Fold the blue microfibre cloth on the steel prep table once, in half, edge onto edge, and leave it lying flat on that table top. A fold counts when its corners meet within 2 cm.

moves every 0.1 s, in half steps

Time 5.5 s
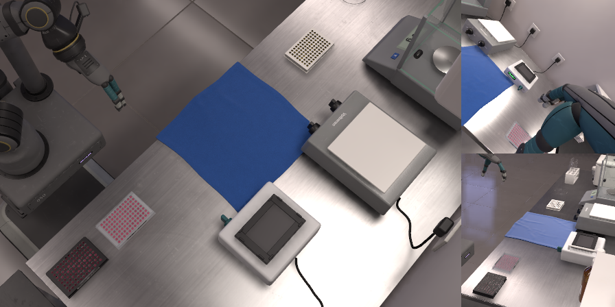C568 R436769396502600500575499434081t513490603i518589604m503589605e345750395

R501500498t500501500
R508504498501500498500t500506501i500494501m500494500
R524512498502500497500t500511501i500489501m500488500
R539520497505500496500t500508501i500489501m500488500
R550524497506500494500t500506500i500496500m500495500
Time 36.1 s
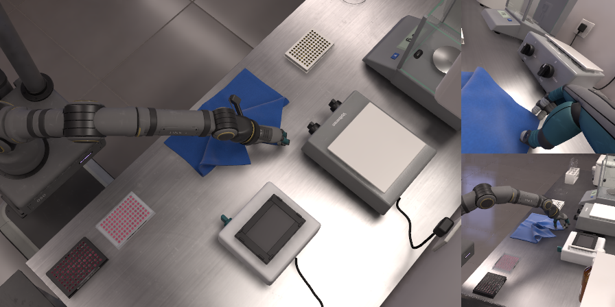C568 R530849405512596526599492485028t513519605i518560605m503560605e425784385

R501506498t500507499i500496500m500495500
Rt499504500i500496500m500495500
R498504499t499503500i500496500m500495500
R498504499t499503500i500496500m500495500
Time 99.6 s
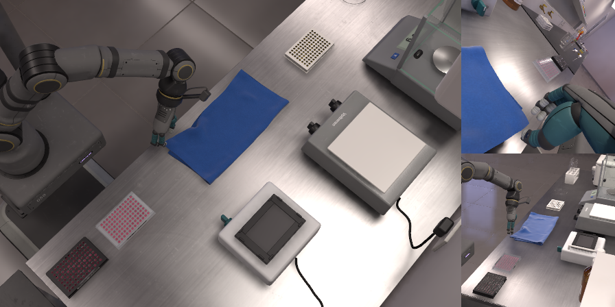C568 R462843405501600498451499413026t513520604i518559605m504559605e406761404

hold
R501502498500506500500
R504506498500512500500
R505510496500520500500
R507512495502524501500
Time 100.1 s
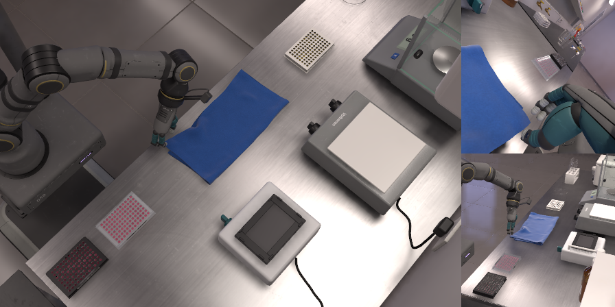C568 R463844405500600498447499415026t513520604i518559605m504559605e407762404

R506512494502528501500
R507512495500528500500
R505510496499526502500
R505508496499522502500
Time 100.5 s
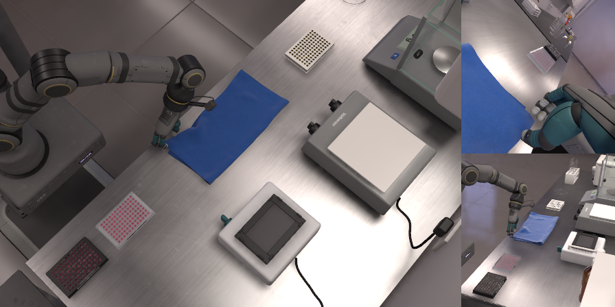C568 R464846404500600498435499424026t513520604i518559605m504559605e411765404

R502506497500516500500
hold
hold
hold
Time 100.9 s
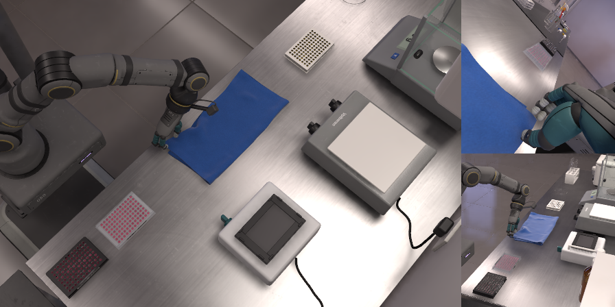C568 R465846404500600498430498429026t513520604i518559605m504559605e412766404

hold
R501502498
R502506497e506506490
R504508498
R502510497
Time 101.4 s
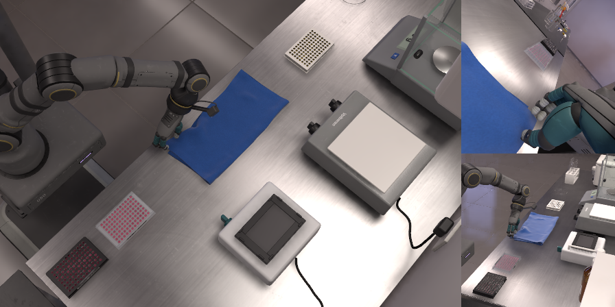C568 R465847404500600498430499429026t513520604i518559605m504559605e413767403

R501508498e507504488
R499508497
R499508497
R499510497
